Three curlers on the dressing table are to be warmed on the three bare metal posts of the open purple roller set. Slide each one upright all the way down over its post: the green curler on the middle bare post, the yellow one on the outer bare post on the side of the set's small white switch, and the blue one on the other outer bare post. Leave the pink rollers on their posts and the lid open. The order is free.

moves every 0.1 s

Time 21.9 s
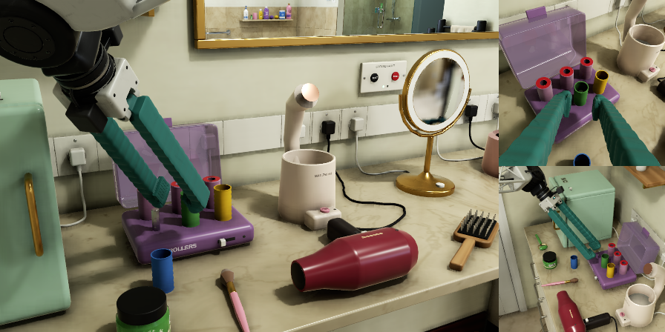C518 R470576437519574564595501470045e564462324

R494503464486501504500
R495507465478501506500
R494511465473500507500
R496512470471500509500
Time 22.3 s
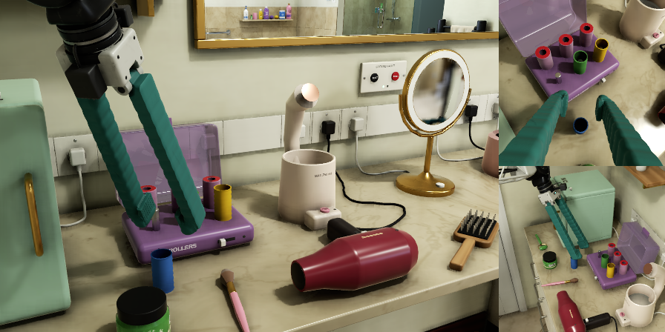C518 R468579422513591539595500469056e568459326

R496513475471500509500
R497512484474500508500
R497510490479500506500
R498506496487500504500
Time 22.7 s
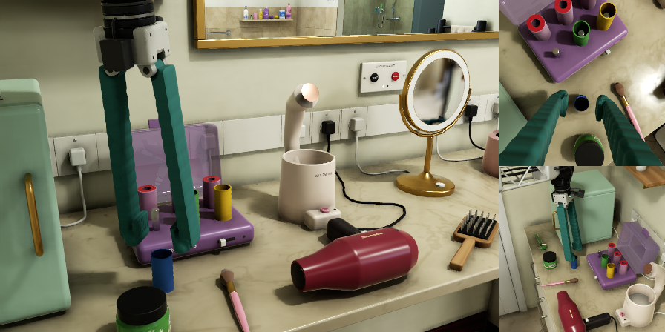C518 R466584416503600509595500469056e572461338

hold
R500500500
hold
hold
